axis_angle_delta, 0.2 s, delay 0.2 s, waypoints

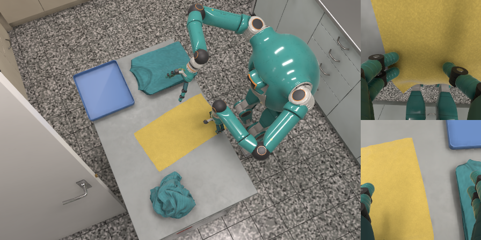R 582 -114 260, 61 0 -79, -1 -100 -1, 126, tips 0 -75 146, 12 74 146, -12 74 146. L 423 80 18, 0 0 -100, -1 -100 0, 59, tips 0 39 145, 12 -38 147, -12 -38 147. Base. Camera 909 681 1794, -16 -37 -92, -91 42 -1

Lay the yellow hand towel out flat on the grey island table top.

right position: 0.0 0.0 0.0; rotation: -0.25 0.78 -0.58 0.3; thumb: 0.0 -0.1 0.0; index: 0.0 0.0 0.0; middle: 0.0 0.0 0.0
left position: -0.5 -0.1 -0.1; rotation: -0.81 0.58 0.10 0.2; gripper: 6.0; thumb: 0.0 0.0 0.0; index: 0.0 0.0 0.0; middle: 0.0 0.0 0.0
base: 0.1 0.0 0.0
